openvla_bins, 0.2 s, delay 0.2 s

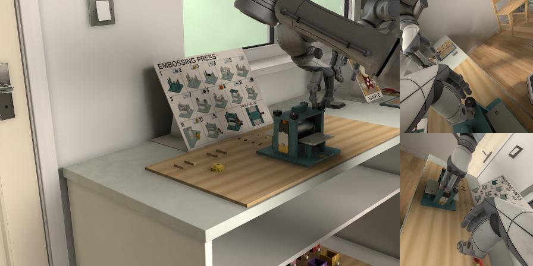R 470 -180 1664, 3 96 29, -97 9 -22, 29, tips 15 28 134, 25 73 135, 7 73 135, -11 43 71. L 351 -88 1515, 3 96 28, -78 19 -59, 28, tips 15 -29 134, 25 -73 135, 7 -72 136, -10 -44 69. Base. Camera 1281, -3 -96 -29

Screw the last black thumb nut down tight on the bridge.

128 128 128 128 128 128 72 128 128 128 128 128 128 128 128 128 128 128 128 129 129 128 125 83 114 68 128 128 128 128 128 128 128 128 128 128 128 128 128 128 128
